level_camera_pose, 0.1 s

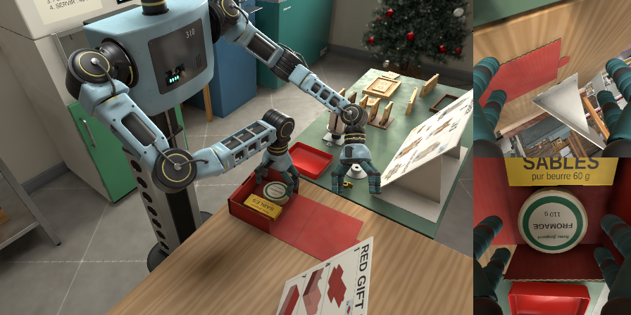R 82 694 689, 1 100 0, -82 1 57, 91, tips 18 -54 131, 19 53 131, -19 53 132, -19 -53 131. L 308 686 639, -7 68 -73, 72 -47 -51, 98, tips 18 58 131, 19 -57 131, -19 -57 131, -19 57 131. Base. Camera 1578, -4 65 76, 100 6 0
R521674422501600500418501557091t500500500i500500500m500500500r500500500 L577671410493568427572453449098t500500500i500500500m500500500r500500500 B500500500

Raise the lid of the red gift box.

R519661422500600500416500555090i500501500 L577672410493568427572453449098
